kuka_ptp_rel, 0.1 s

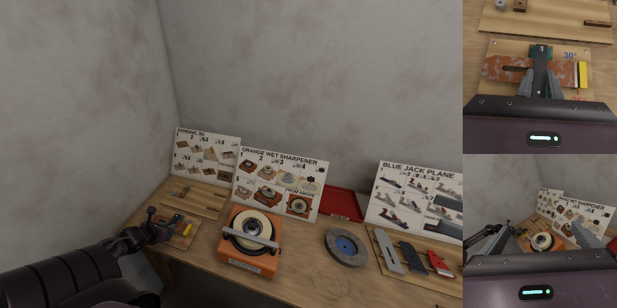R joints 20 60 10 113 -65 36 -102, 473 -190 468, 28 94 -19, 92 -32 -24, 110. L joints -39 12 41 109 -38 -24 -149, 340 492 37, 68 15 -71, 22 -98 0, 23. Torso joints 854. Base. Camera 128 45 723, 70 42 -58, 51 -86 0

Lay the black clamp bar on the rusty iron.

L: GRIP(38.0)
